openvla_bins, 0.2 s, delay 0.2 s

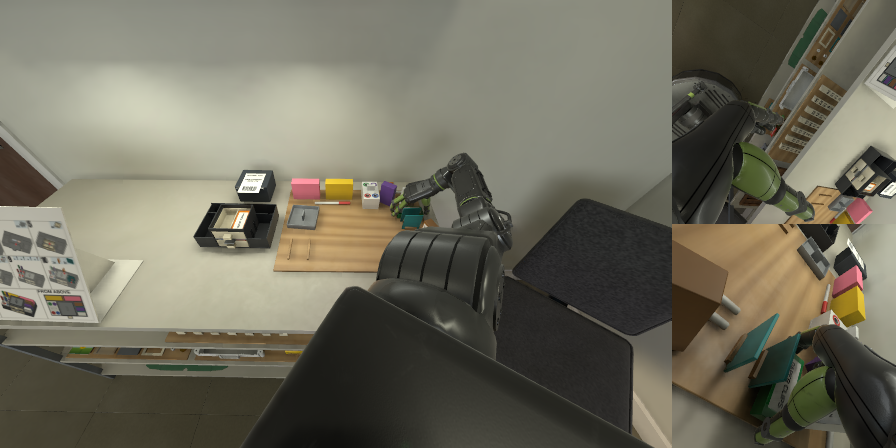R 263 -42 849, 0 57 82, -100 -1 1, 96, tips 15 -12 123, 24 105 125, 6 106 125, -10 40 66, -22 39 59. L -446 302 286, 25 -52 81, 24 -78 -58, 96, tips 15 12 123, 21 -106 124, 4 -106 125, -13 -107 122, -28 -104 102. Base. Head -58 47. Camera 621, 0 -68 -73

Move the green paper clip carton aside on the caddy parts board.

128 128 128 128 128 128 225 128 122 128 128 135 128 128 127 128 128 128 128 128 128 128 128 128 128 128 128 128 255 128 128 128 128 128 128 128 128 128 128 128 128 128 128 128 128 128 128 128 128
